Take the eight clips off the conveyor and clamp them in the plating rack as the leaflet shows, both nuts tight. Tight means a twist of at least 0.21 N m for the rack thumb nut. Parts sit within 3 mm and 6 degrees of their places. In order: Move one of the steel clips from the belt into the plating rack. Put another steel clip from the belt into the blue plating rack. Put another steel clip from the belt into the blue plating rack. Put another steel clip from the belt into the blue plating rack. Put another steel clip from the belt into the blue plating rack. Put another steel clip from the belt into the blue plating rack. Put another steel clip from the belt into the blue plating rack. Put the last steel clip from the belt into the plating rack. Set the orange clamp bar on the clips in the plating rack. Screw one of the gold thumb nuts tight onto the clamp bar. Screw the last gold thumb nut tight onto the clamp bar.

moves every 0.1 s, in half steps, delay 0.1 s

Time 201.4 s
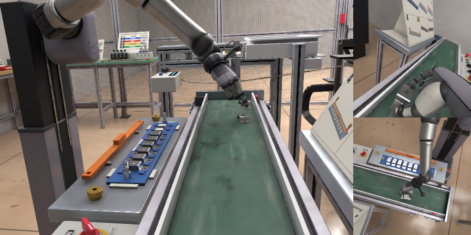C515 R542544452548588500500500400031t513510605i512570605m505538553r491536547e461461472

hold
hold
R499496502
hold
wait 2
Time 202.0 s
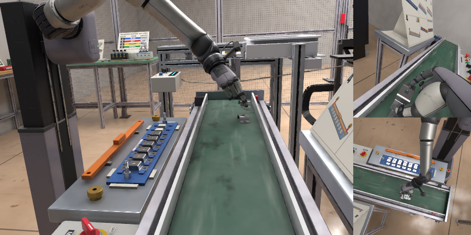C515 R542544452548588499500499400031t513510605i512570605m505538553r491536547e461461473

R499498502500502500500
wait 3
R499496502
R499496502501500502500
hold
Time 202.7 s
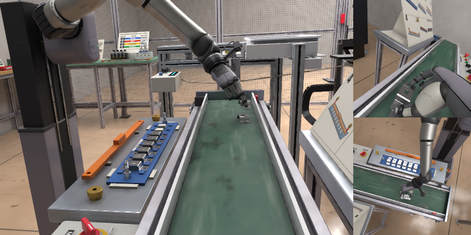C515 R542544452548588499499499400031t513510605i512570605m505538553r491536547e461461473

hold
hold
R498498501499498498500
hold
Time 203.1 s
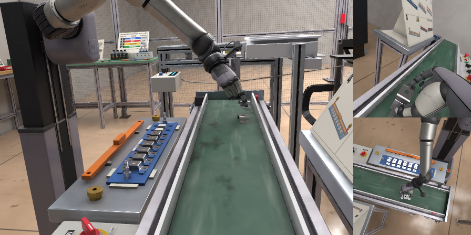C515 R542544453547588499499500400031t513510605i512570605m505538553r491536547e461461473

hold
hold
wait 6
R497498503502500499500
hold
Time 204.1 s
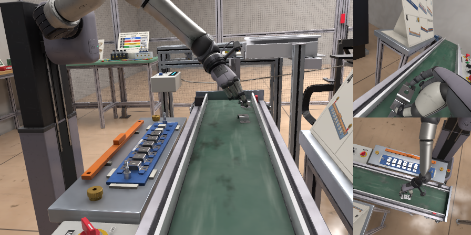C515 R542544452548588500500500400031t513510605i512570605m505538553r491536547e461461473

hold
hold
R499496504498502501500
hold
hold
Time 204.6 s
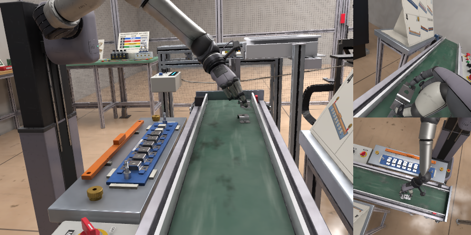C515 R542544452548588500500500400031t513510605i512570605m505538553r491536547e461461472

hold
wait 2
R498498501500498500500
hold
hold
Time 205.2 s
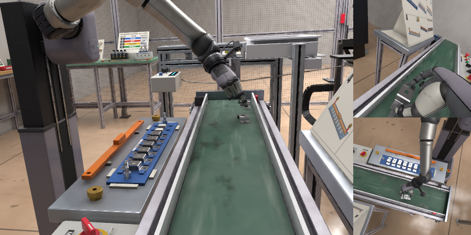C515 R542544452548588500500500400031t513510605i512570605m505538553r491536547e461461473

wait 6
R499498504500502500500
hold
hold
hold
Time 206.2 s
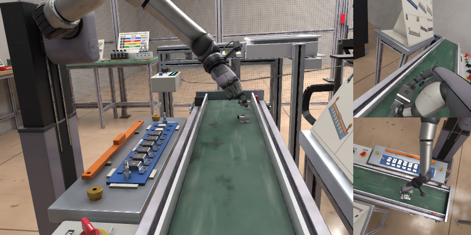C515 R542544453548588500499500400031t513510605i512570605m505538553r491536547e461461473

hold
R499496502498498499500
hold
hold
R499498502500500500500
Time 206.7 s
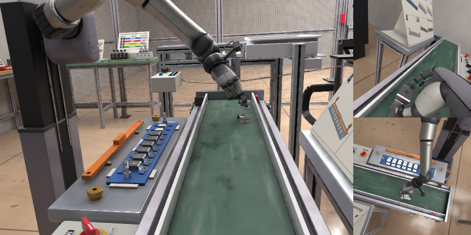C515 R542544453548588499500499400031t513510605i512570605m505538553r491536547e461461473

hold
hold
R498496501
R498496501500502500500
hold
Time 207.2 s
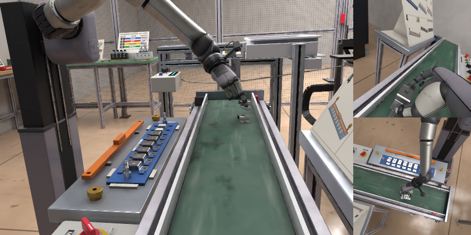C515 R542544452548588499500500400031t513510605i512570605m505538553r491536547e461461473

R499498502
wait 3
R497498503500498500500
hold
hold
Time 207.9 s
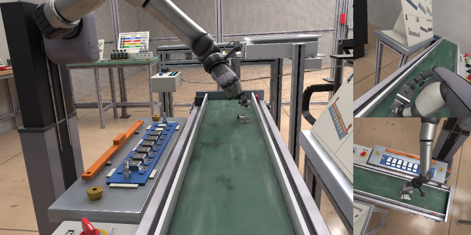C515 R542544452548588499499500400031t513510605i512570605m505538553r491536547e461461473

hold
R499496502500502500500
hold
R499498504500502500500
hold
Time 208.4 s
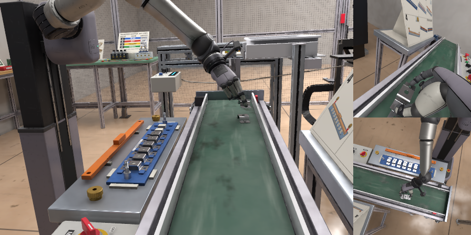C515 R542544452548588499499500400031t513510605i512570605m505538553r491536547e461461473

hold
hold
R498494501500498500500
R499492502500494500500
R499494502500492500500
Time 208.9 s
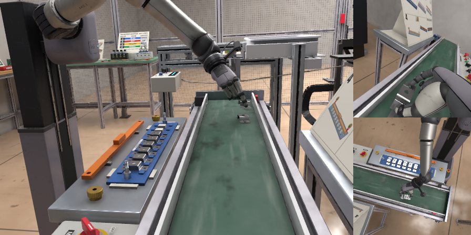C515 R542544453548588499499500400031t513510605i512570605m505538553r491536547e461461473

R499500502500492500500
hold
hold
hold
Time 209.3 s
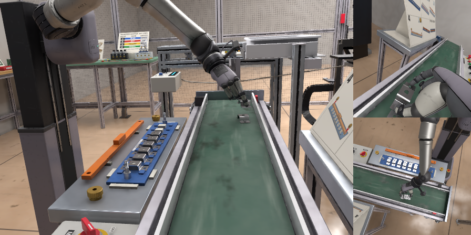C515 R542544453548588502503500400031t513510605i512570605m505538553r491536547e460461472

hold
R499496502499504498500
R499496502499508498500
hold
hold
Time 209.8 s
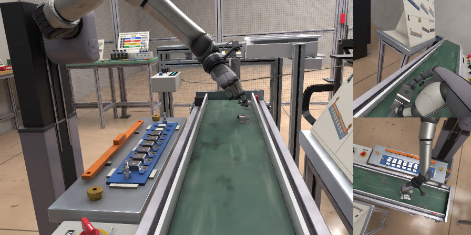C515 R542544452548588501501500400031t513510605i512570605m505538553r491536547e461461472

R499498502
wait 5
R498498501498502501500
hold
R497498503
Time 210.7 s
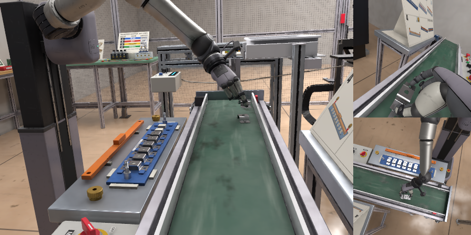C515 R542544452548588500500500400031t513510605i512570605m505538553r491536547e461461473

hold
hold
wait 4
R501496502502498499500
hold
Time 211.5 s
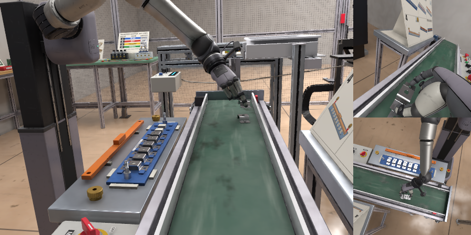C515 R542544452548588499499499400031t513510605i512570605m505538553r491536547e461461473

hold
R499498502
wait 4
R497498503498502501500
hold
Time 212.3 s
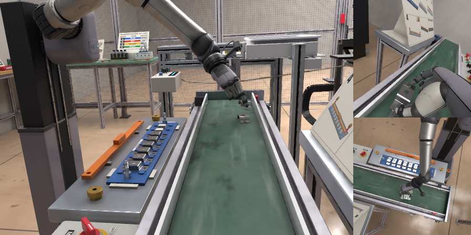C515 R542544452548588500500500400031t513510605i512570605m505538553r491536547e461461472

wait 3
R499496502
hold
hold
R499498502500496500500
R499498504502494499500
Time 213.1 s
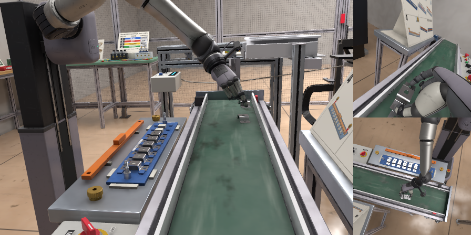C515 R542544452548588499499500400031t513510605i512570605m505538553r491536547e461461473

hold
R497496503500496500500
hold
hold
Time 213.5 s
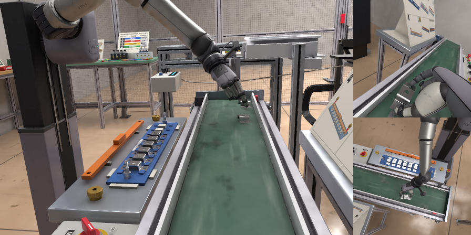C515 R542544453548588501502500400031t513510605i512570605m505538553r491536547e460461472

hold
R501498502500504500500
R501498502500508500500
R501498502
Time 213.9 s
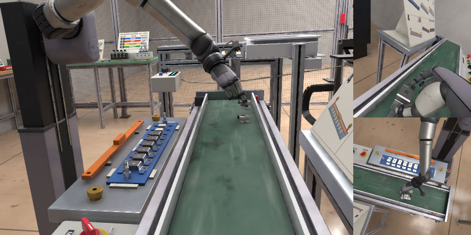C515 R542544453548588501501500400031t513510605i512570605m505538553r491536547e460461472

hold
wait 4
R496498501
hold
hold
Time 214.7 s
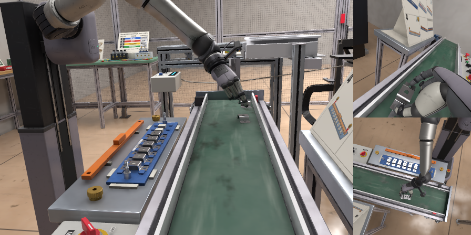C515 R542544452548588500499500400031t513510605i512570605m505538553r491536547e461462473

hold
hold
R499496504498502499500
hold
hold
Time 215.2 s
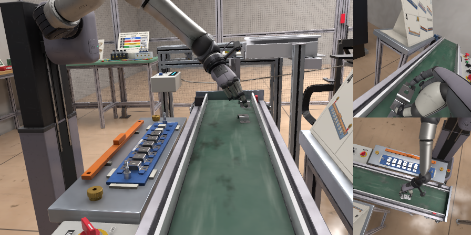C515 R542544452548588499499500400031t513510605i512570605m505538553r491536547e461461473

hold
hold
R499498502500498500500
R499498502502496499500
hold
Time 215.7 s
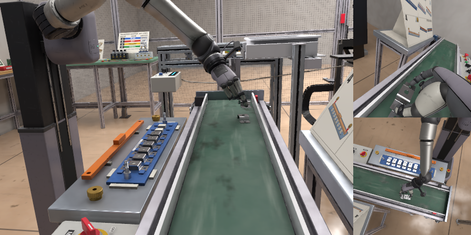C515 R542544452548588499499499400031t513510605i512570605m505538553r491536547e461461473

hold
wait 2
R498498501498500501500
hold
hold
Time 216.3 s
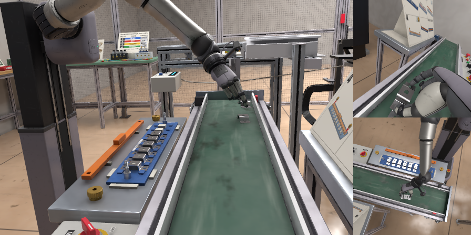C515 R542544452548588500500500400031t513510605i512570605m505538553r491536547e461461472

hold
hold
R497496505
R497496505500502500500
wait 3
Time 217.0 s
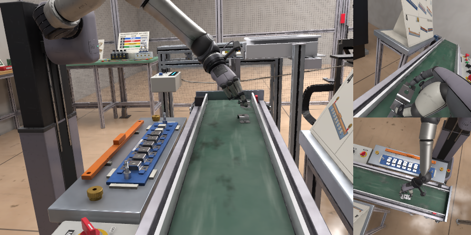C515 R542544452548588499499500400031t513510605i512570605m505538553r491536547e461461473

R501498502500498500500
R501498502500496500500
hold
hold
hold
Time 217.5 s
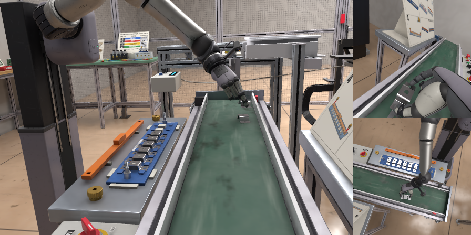C515 R542544452548588500501500400031t513510605i512570605m505538553r491536547e461461472

R497498503
R497498503500498500500
hold
hold
hold
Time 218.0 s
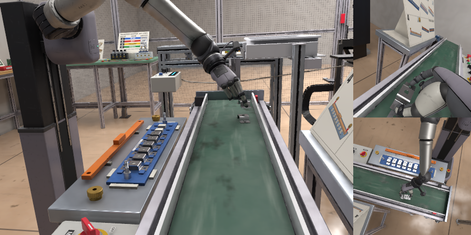C515 R542544452548588501502500400031t513510605i512570605m505538553r491536547e461461472

R499496502500502500500
hold
R499496504499502498500
hold
R499498502
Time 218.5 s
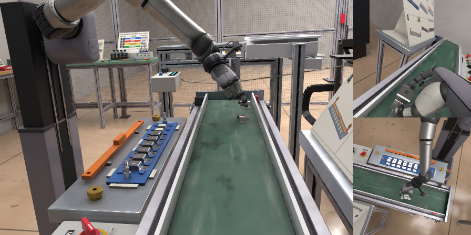C515 R542544452548588500501500400031t513510605i512570605m505538553r491536547e461461472

hold
hold
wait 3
R499498502501502502500
R499498502501504502500
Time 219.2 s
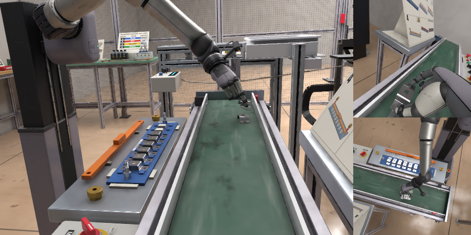C515 R542544452548588500501500400031t513510605i512570605m505538553r491536547e461461472

hold
hold
hold
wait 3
R499496502499496498500
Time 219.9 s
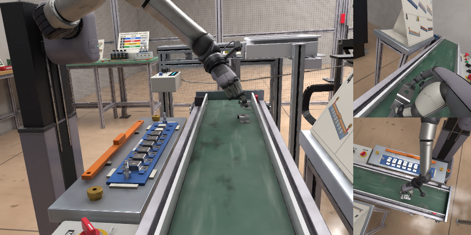C515 R542544452548588500499500400031t513510605i512570605m505538553r491536547e461462473

R497496503498494499500
hold
hold
hold
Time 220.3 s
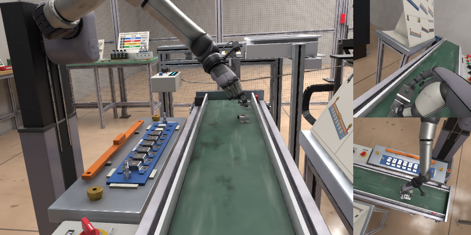C515 R542544452548588500501499400031t513510605i512570605m505538553r491536547e461461472

R501496502500502500500
hold
hold
R499498502
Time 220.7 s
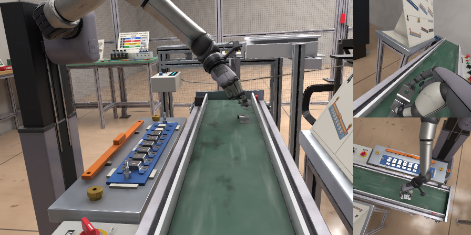C515 R542544452548588500501499400031t513510605i512570605m505538553r491536547e461461472

hold
hold
hold
R499498502502502499500
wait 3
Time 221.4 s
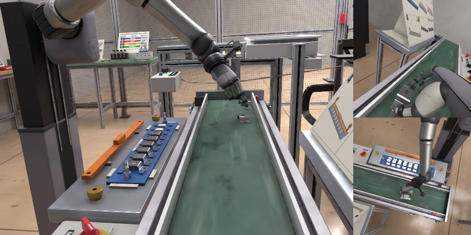C515 R542544452548588500500500400031t513510605i512570605m505538553r491536547e461461472

R497498503
hold
hold
hold
R499498502498500501500
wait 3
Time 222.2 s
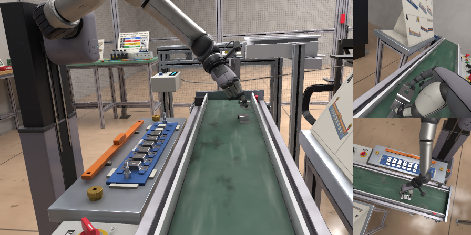C515 R542544452548588500500500400031t513510605i512570605m505538553r491536547e461461473

hold
R499496502499498498500
hold
hold
hold
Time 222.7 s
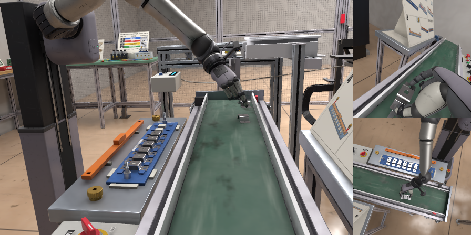C515 R542544452548588500501500400031t513510605i512570605m505538553r491536547e461461472

R499498502500502500500
R497498503501506502500
hold
hold
hold
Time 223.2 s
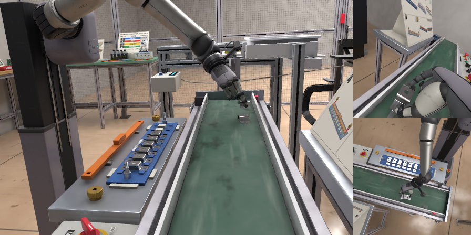C515 R542544452548588499498500400031t513510605i512570605m505538553r491536547e461461473

R501496502499498498500
hold
hold
hold
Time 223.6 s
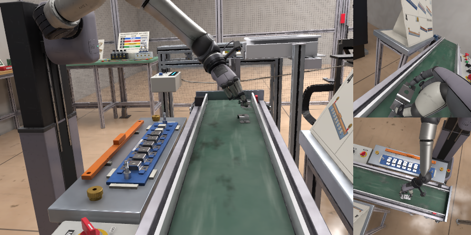C515 R542544452548588499499500400031t513510605i512570605m505538553r491536547e461461473

R499498502500496500500
R497498503500492500500
hold
hold
hold
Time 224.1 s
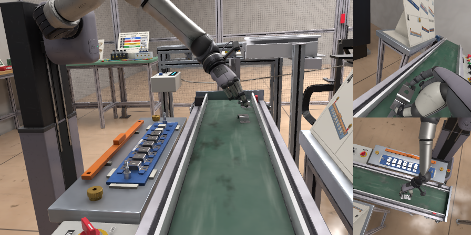C515 R542544452548588501502500400031t513510605i512570605m505538553r491536547e460461472

hold
R501498502498502501500
R501498502498506501500
hold
hold
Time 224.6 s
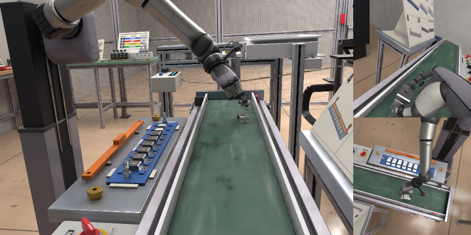C515 R542544452548588500500499400031t513510605i512570605m505538553r491536547e461461472

hold
hold
R497496503
R497496503502498499500
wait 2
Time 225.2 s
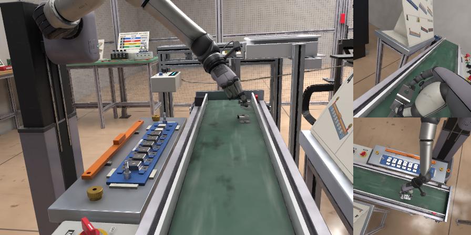C515 R542544452548588500500500400031t513510605i512570605m505538553r491536547e461461473

hold
hold
hold
R498498501
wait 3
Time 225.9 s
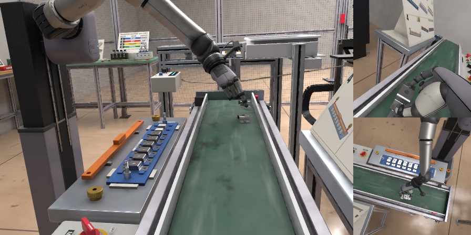C515 R542544452548588501501500400031t513510605i512570605m505538553r491536547e461461472

R499498502498502501500
R499498504
hold
hold
hold
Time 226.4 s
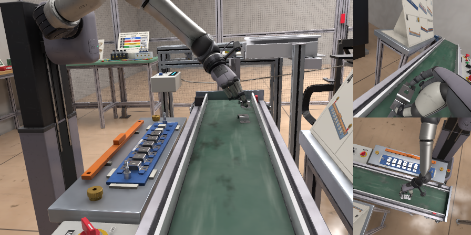C515 R542544452548588499500500400031t513510605i512570605m505538553r491536547e461461473

hold
hold
R499496502
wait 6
R498498501502502499500
hold
hold
hold
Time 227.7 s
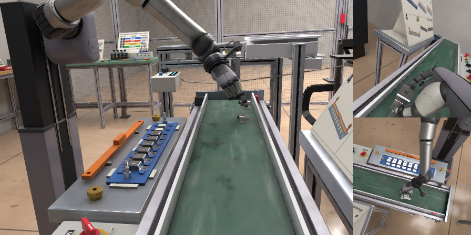C515 R542544452548588500499501400031t513510605i512570605m505538553r491536547e461461472

hold
R499498504498500499500
hold
hold
R497496503
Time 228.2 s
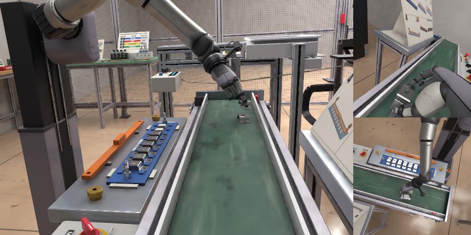C515 R542544452548588499499500400031t513510605i512570605m505538553r491536547e461462473

hold
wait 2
R499498502
R499498502500498500500
hold
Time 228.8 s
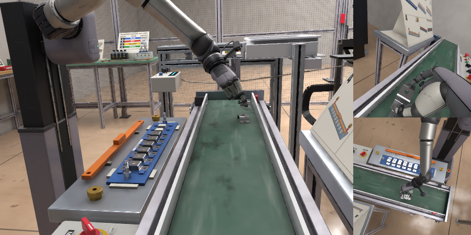C515 R542544452548588499499500400031t513510605i512570605m505538553r491536547e461461473

hold
R499496502500498500500
hold
R499498502500498500500
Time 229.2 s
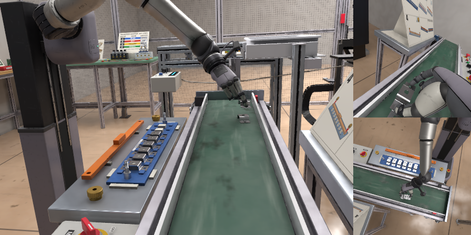C515 R542544452548588500500500400031t513510605i512570605m505538553r491536547e461461472

R499498502
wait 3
R499496502500502500500
hold
hold
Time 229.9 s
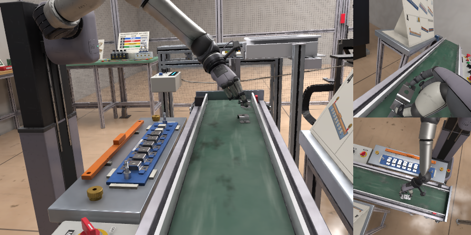C515 R542544452548588500500500400031t513510605i512570605m505538553r491536547e461461472

hold
hold
R499498502
hold
hold
R499498502500502500500
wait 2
R497498503
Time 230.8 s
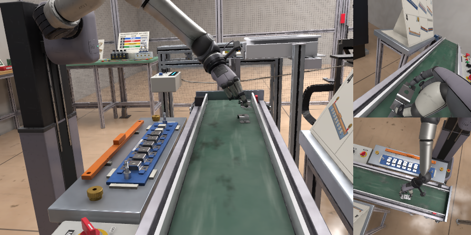C515 R542544452548588500499500400031t513510605i512570605m505538553r491536547e461461472

hold
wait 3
R499498502498500501500
hold
hold
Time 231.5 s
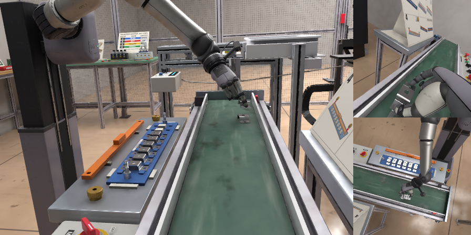C515 R542544452548588499499500400031t513510605i512570605m505538553r491536547e461461473

hold
R499496502
R499496502500502500500
hold
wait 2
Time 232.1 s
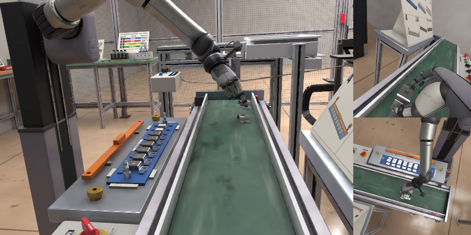C515 R542544452548588499498500400031t513510605i512570605m505538553r491536547e461462473

R499498502500498500500
hold
hold
hold
R499496502499498498500
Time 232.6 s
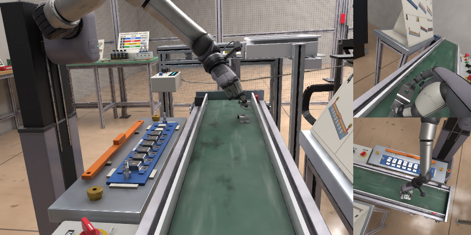C515 R542544452547588499499500400031t513510605i512570605m505538553r491536547e461462473

R499496502501496498500
hold
R499498502500496500500
hold
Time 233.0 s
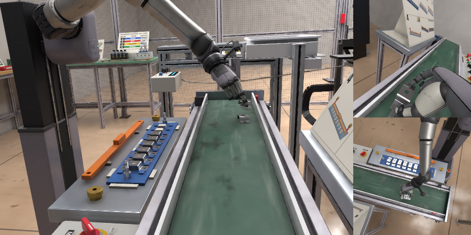C515 R542544452548588501501500400031t513510605i512570605m505538553r491536547e461461472

hold
R499494502500504500500
R499492502500506500500
R499496504500506500500
